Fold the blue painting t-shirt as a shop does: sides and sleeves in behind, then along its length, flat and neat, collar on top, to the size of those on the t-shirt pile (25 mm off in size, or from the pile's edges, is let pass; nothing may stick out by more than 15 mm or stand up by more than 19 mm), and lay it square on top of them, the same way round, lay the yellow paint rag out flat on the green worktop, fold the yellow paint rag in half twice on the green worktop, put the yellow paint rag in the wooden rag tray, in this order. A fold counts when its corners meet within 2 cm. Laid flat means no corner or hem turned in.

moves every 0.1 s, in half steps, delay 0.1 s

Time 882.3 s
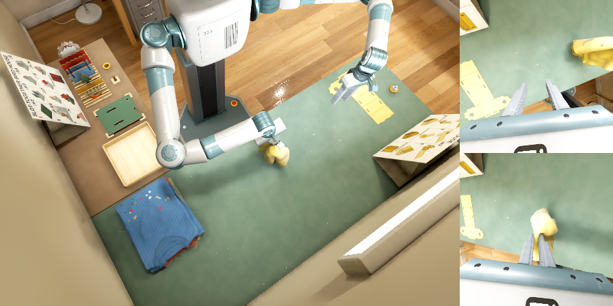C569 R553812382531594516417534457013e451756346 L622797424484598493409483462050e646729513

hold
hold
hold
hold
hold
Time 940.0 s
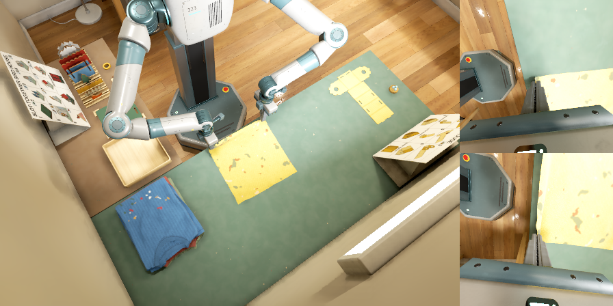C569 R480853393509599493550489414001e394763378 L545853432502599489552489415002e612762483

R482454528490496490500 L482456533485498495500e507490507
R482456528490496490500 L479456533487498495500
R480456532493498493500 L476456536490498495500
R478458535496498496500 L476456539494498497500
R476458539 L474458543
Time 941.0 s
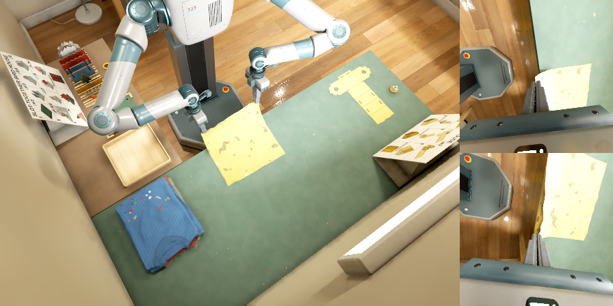C569 R472836406517598486552479417001e385758379 L535836447505598479554479418002e613759482

R491482517 L489484518
R494488511 L492488512
hold
R498496504
hold
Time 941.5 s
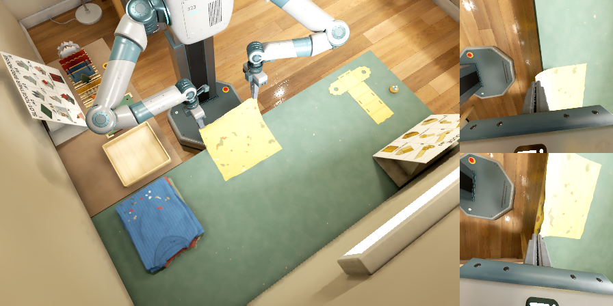C569 R470833409517598486552479417001e385756379 L533833450505598479554479419002e612759481

hold
R500498503
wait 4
R500496500501500501500 L500498503501500501500
R500494500504500502500 L500494503504500502500
R501490499507498504500 L500490503510500505500
R501488499512498508500 L500484503512500508500
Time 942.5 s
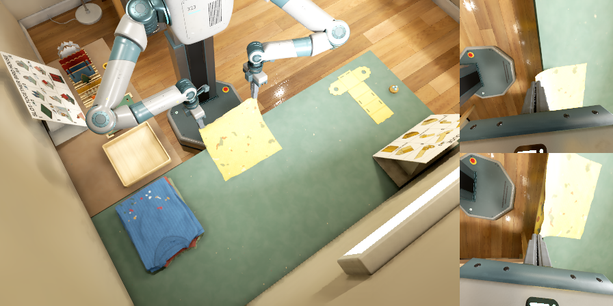C569 R470833409516598488552481417001e385755379 L533833450505598480554481418002e612758481

R504484496517498512500 L503480500518500511500
R506480492521498513500 L504478496521502513500
R509480483521498513500 L509480486522502515500
R511486476521500513500 L514484476519502515500e514466509
R517492468515500510500e522480488 L521490464515502510500
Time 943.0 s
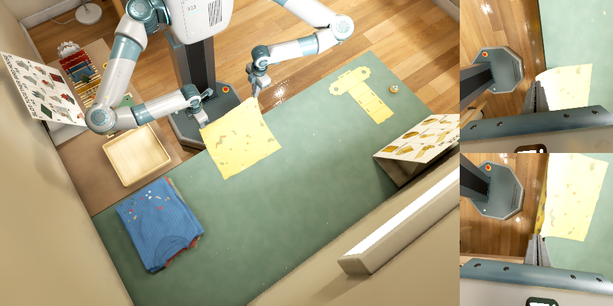C569 R471829406508600501554497416001e388750377 L534829449496600494554497416002e615751483

R521498461512500508500 L527496456511502509500
R526500454510502507500 L530502450510502507500
R527506453510502507500 L533508447510504507500
R527510450508502506500 L534510446508504506500
R530514447508500506500 L536514442508502506500
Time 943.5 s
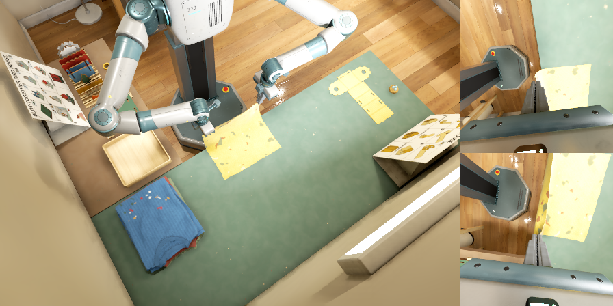C569 R476830397501599511553508416001e394748375 L540829438489599504552509415002e616748484

R530520444508500506500 L536518439508502506500
R532524443508502506500 L536522439510502505500
R532526440508502506500 L537524440508502503500
R532528440508502506500 L536526442508502503500
R532530443507500504500 L536532445507502504500
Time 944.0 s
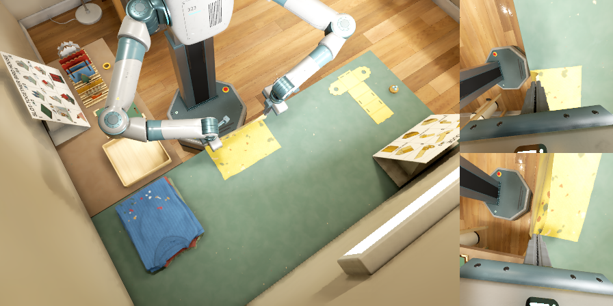C569 R483835384497598518552517416001e403751373 L548834425485598511551517415002e613750479

R532534449507500504500 L534536446507502504500
R530540450505500506500e561518498 L530544450507502504500
R528544454504500504500 L526548451507502502500e466524461
R526548457503500506500 L523550457506502500500
R523546463504500504500 L523548460506500500500
